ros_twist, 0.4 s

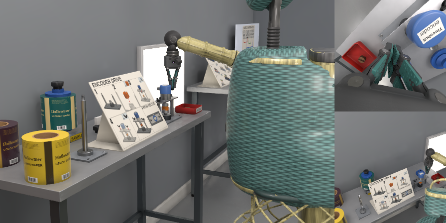R 558 -655 174, 1 0 -100, 93 38 0, 3. Camera 16 1579 519, 24 -95 -21, -97 -25 0

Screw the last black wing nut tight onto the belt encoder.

twist: {linear: {x: 0.003, y: 0.023, z: -0.019}, angular: {x: 0.00, y: 0.02, z: 0.09}}
gripper: {position: 0.000}
